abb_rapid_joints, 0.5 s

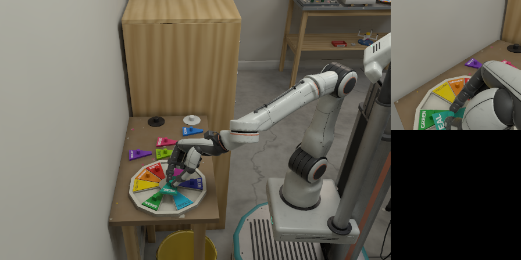R joints -36 -15 117 -62 57 110, 565 229 74, 47 43 -77, 62 -78 -6, 0, tips 22 51 176, 23 81 178, 10 64 89, -14 61 80, -31 59 72. Torso joints 200. Camera 457 1069 881, 3 -81 -58, -100 -4 0
MoveAbsJ [-36.5,-14.6,117.2,-61.8,57.1,110.1], vmax, fine, tool0;
g_MoveTo 0.4;
Set_thumb [22.3,50.8,176.1];
Set_index [22.9,80.7,177.9];
Set_middle [9.6,64.2,89.3];
Set_ring [-14.2,60.5,79.7];
Set_little [-31.4,59.2,72.3];
Set_torso [199.7];

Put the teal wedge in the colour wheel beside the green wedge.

MoveAbsJ [-32.6,-12.8,118.8,-49.4,39.4,101.1], vmax, fine, tool0;
g_MoveTo 0.0;
Set_thumb [23.2,60.0,173.5];
Set_index [24.7,70.9,174.8];
Set_middle [9.5,64.1,89.1];
Set_ring [-14.4,60.5,80.1];
Set_little [-30.9,59.2,72.2];
